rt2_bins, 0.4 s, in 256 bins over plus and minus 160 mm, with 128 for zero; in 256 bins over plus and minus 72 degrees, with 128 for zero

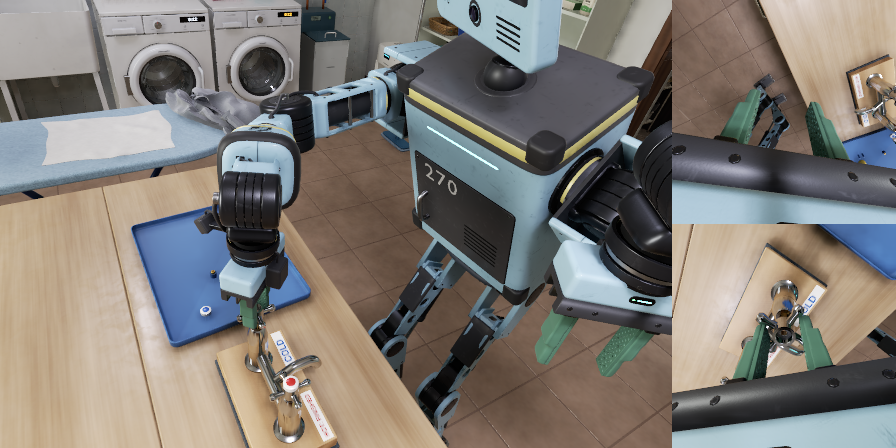R 569 23 1031, 0 0 -100, -78 -62 0, 32. L 389 372 1214, 0 1 -100, 71 -70 0, 50. Base. Camera 755 427 1563, -49 -61 -63, -82 57 9

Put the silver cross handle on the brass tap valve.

0 127 129 122 128 128 128 199 128 128 128 128 128 128 139 128 128 128
